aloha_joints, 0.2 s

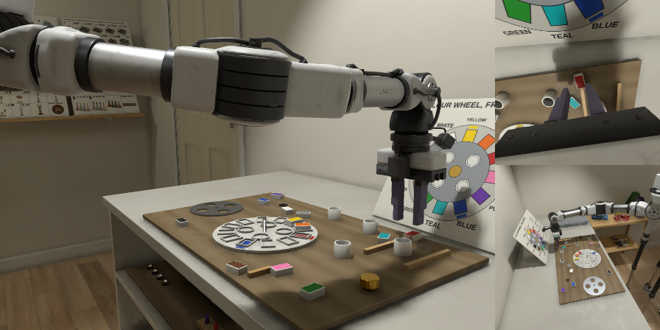R joints 43 80 -85 59 79 -89 7, 878 -152 57, 0 1 -100, 15 -99 -1, 30. Torso joints 653. Base. Camera 285 -664 273, 45 88 -15, 89 -46 -3
[0.755, 1.395, -1.483, 1.036, 1.383, -1.557, 0.128, 0.27, 0.653, 0.000, 0.000, 0.000]

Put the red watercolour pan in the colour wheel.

[0.738, 1.394, -1.485, 0.993, 1.372, -1.543, 0.081, 0.27, 0.653, 0.000, 0.000, 0.000]
